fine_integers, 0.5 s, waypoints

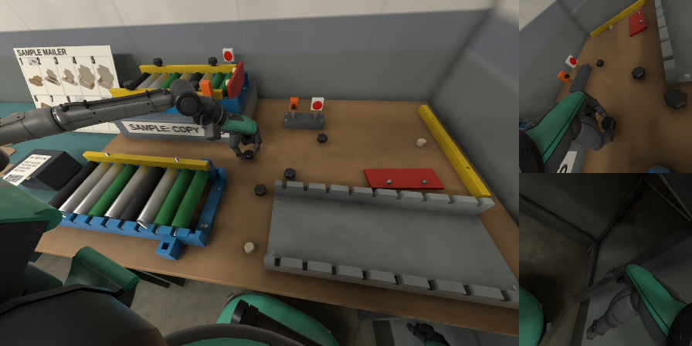R 225 -289 603, 0 0 -100, 100 0 0, 96, tips 15 -12 123, 21 106 124, 4 106 125, -13 107 122, -28 104 102. L 475 243 872, 0 0 -100, -77 64 0, 11, tips 15 -29 124, 15 -68 125, 6 -44 67, -10 -40 59, -21 -40 54. Base. Head 24 42. Camera 149 34 1249, 56 30 -77, 40 -91 -7
22452,-28898,60272,-22207,-22214,5,9600,1501,-1202,12307,2109,10568,12423,399,10621,12530,-1251,10671,12162,-2812,10438,10221,47548,24276,87155,-13253,28480,-27,1148,1483,-2924,12417,1488,-6791,12513,639,-4353,6703,-963,-3969,5943,-2106,-3951,5367,0,0,0,4188,7315

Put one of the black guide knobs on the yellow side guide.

22353,-28932,60355,-22205,-22215,-2,9600,1493,-1193,12310,2112,10562,12425,393,10616,12531,-1256,10666,12164,-2815,10434,10224,47548,24276,93155,-13433,28393,-14,0,1583,-4621,11918,1712,-5218,12050,640,-4456,6300,-962,-4107,5671,-2099,-4040,5208,20,15,1,4169,7306
